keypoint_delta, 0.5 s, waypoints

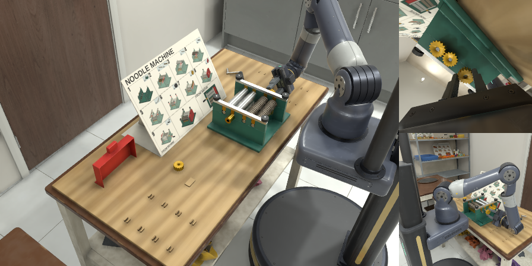R 289 943 1225, -58 0 -82, 41 87 -29, 33. Base. Camera 1791, 1 69 73, 100 -1 0

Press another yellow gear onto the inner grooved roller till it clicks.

R495499492513529491486472510 B500500500
